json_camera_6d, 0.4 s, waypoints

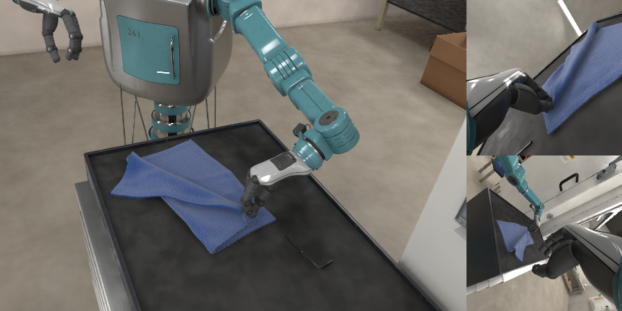R -358 -214 905, 11 98 18, 90 -2 -44, 32, tips 15 23 124, 21 70 126, 4 70 125. L 36 103 840, -35 83 44, 80 2 59, 0, tips 16 -39 125, 20 -52 126, 5 -50 125. Camera 1488, 8 -80 -59
{"right": {"position": [-0.358, -0.214, 0.905], "rotation": [0.427, -0.209, 0.880, 0.897, -0.021, -0.441], "gripper": 0.032, "thumb": [0.015, 0.023, 0.124], "index": [0.021, 0.070, 0.126], "middle": [0.004, 0.070, 0.125]}, "left": {"position": [0.036, 0.103, 0.840], "rotation": [-0.481, -0.562, 0.673, 0.805, 0.023, 0.593], "gripper": 0.000, "thumb": [0.016, -0.039, 0.125], "index": [0.020, -0.052, 0.126], "middle": [0.005, -0.050, 0.125]}}

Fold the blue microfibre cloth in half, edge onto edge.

{"right": {"position": [-0.357, -0.214, 0.905], "rotation": [0.427, -0.208, 0.880, 0.897, -0.021, -0.441], "gripper": 0.032, "thumb": [0.015, 0.023, 0.124], "index": [0.021, 0.070, 0.126], "middle": [0.004, 0.070, 0.125]}, "left": {"position": [0.046, 0.101, 0.843], "rotation": [-0.481, -0.561, 0.674, 0.805, 0.023, 0.593], "gripper": 0.000, "thumb": [0.018, -0.068, 0.113], "index": [0.019, -0.032, 0.117], "middle": [0.005, -0.042, 0.121]}}
